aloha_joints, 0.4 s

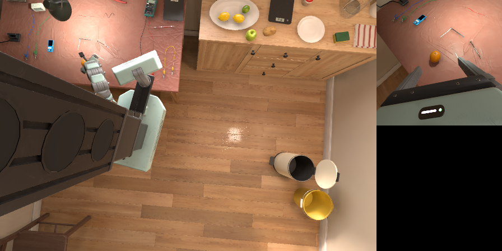R joints -58 10 -30 31 -56 -34 -34, 360 569 874, 25 58 -78, 91 -40 0, 110. Torso joints 236. Base. Camera 49 -232 2251, 5 2 -100, 26 -97 0
[-1.016, 0.177, -0.529, 0.538, -0.979, -0.587, -0.600, 1.00, 0.236, 0.000, 0.000, 0.000]

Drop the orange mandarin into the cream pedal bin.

[-1.016, 0.176, -0.528, 0.539, -0.978, -0.587, -0.604, 1.00, 0.236, -0.006, 0.021, 0.025]
